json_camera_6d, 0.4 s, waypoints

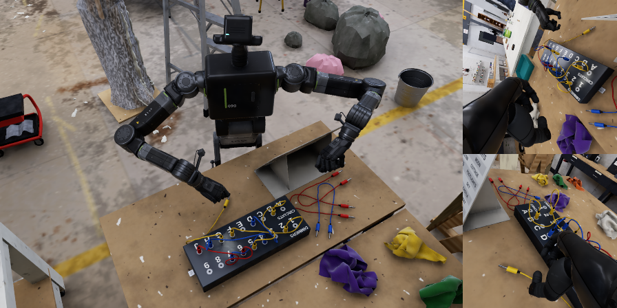R -56 165 1433, 11 41 91, 90 35 -27, 17, tips 17 24 106, 17 69 108, 6 43 75, -10 40 66, -21 39 60. L 369 66 1271, 15 89 43, 95 -26 19, 16, tips 17 -25 106, 17 -69 108, 7 -44 74, -10 -40 66, -21 -39 59. Base. Camera 1365, -3 -64 -77
{"right": {"position": [-0.056, 0.165, 1.433], "rotation": [0.422, -0.846, 0.326, 0.900, 0.346, -0.266], "gripper": 0.017, "thumb": [0.017, 0.024, 0.106], "index": [0.017, 0.069, 0.108], "middle": [0.006, 0.043, 0.075], "ring": [-0.010, 0.040, 0.066], "little": [-0.021, 0.039, 0.060]}, "left": {"position": [0.369, 0.066, 1.271], "rotation": [-0.278, -0.382, 0.882, 0.948, -0.257, 0.188], "gripper": 0.016, "thumb": [0.017, -0.025, 0.106], "index": [0.017, -0.069, 0.108], "middle": [0.007, -0.044, 0.074], "ring": [-0.010, -0.040, 0.066], "little": [-0.021, -0.039, 0.059]}, "base": [0.000, 0.000, 0.000]}

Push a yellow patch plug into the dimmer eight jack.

{"right": {"position": [-0.031, 0.196, 1.515], "rotation": [0.284, -0.948, 0.145, 0.941, 0.246, -0.232], "gripper": 0.017, "thumb": [0.017, 0.024, 0.107], "index": [0.017, 0.070, 0.108], "middle": [0.007, 0.043, 0.074], "ring": [-0.010, 0.040, 0.066], "little": [-0.021, 0.039, 0.059]}, "left": {"position": [0.369, 0.066, 1.271], "rotation": [-0.278, -0.382, 0.882, 0.948, -0.257, 0.187], "gripper": 0.016, "thumb": [0.017, -0.024, 0.107], "index": [0.017, -0.069, 0.108], "middle": [0.007, -0.044, 0.074], "ring": [-0.010, -0.041, 0.066], "little": [-0.021, -0.039, 0.059]}, "base": [0.000, 0.000, 0.000]}
